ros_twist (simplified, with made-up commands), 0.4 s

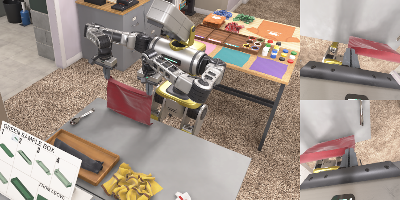R 305 -264 1073, -9 -1 -100, 8 -100 1, 2. L 283 -5 1074, -9 0 -100, 7 -100 -1, 3. Base. Camera 1328 688 1952, -67 -44 -59, -58 81 5

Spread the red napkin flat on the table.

right_twist: {linear: {x: 0.070, y: 0.004, z: -0.076}, angular: {x: 0.02, y: -0.12, z: 0.00}}
right_gripper: {position: 0.000}
left_twist: {linear: {x: 0.074, y: 0.007, z: -0.074}, angular: {x: 0.01, y: -0.13, z: 0.00}}
left_gripper: {position: 0.005}
cmd_vel: {linear: {x: 0.000, y: 0.000}, angular: {z: 0.000}}
